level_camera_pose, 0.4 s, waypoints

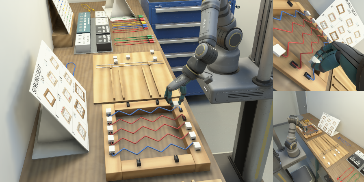R 133 655 1015, 0 100 1, -99 0 -12, 14, tips 13 25 104, 20 51 106, 5 51 105. Base. Camera 743, -1 51 86, 100 2 0
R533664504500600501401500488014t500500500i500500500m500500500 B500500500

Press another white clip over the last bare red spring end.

R541668496500600500401500488000t502519493i498491497m500491496
